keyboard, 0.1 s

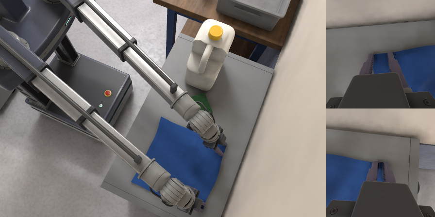R 143 1025 -23, 46 86 -20, -40 0 -91, 12. L 236 1025 188, 46 86 -20, -41 0 -91, 30. Camera 1042, 1 95 33, 100 -1 0

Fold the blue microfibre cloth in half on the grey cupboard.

R> a1 w1 x6 L> x10
